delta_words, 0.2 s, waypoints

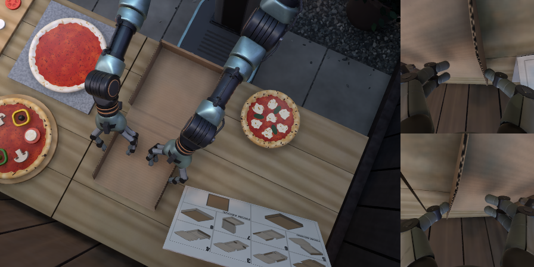R -261 1053 121, 0 77 -64, 99 -6 -8, 62, tips 0 -40 139, 12 39 140, -12 39 140. L -120 1053 53, -49 77 -40, 69 6 -72, 61, tips 0 40 139, 12 -39 140, -12 -39 140. Base. Camera 1086, 0 99 16, 100 0 0

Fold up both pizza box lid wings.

R right 2 up 1 tipaway 0 close 3t500503499i500500501m500500500 L left 1 up 1 away 2 tipaway 0 close 3t500497500i500500500m500500500 B501499500
